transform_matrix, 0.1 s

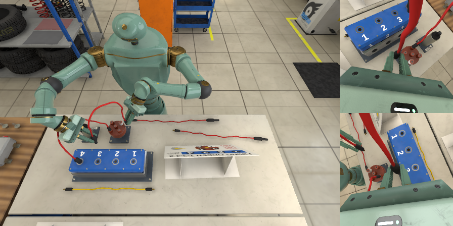R 597 -163 270, 8 55 -83, 99 -15 -1, 20. L 483 -23 231, 46 -48 -75, -72 -69 0, 15. Base. Camera 896 191 957, -54 1 -84, 0 100 1
right matrix: 0.131 0.989 0.075 0.597 0.819 -0.151 0.553 -0.163 0.558 -0.011 -0.830 0.270; gripper: 0.020
left matrix: 0.517 -0.721 0.462 0.483 -0.538 -0.693 -0.479 -0.023 0.665 -0.001 -0.746 0.231; gripper: 0.015
base: 0.000 0.000 0.000

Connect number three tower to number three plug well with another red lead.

right matrix: 0.166 0.978 0.129 0.632 0.758 -0.210 0.618 -0.180 0.631 -0.004 -0.776 0.272; gripper: 0.000
left matrix: 0.582 -0.603 0.545 0.469 -0.440 -0.797 -0.412 -0.054 0.683 0.000 -0.730 0.228; gripper: 0.000
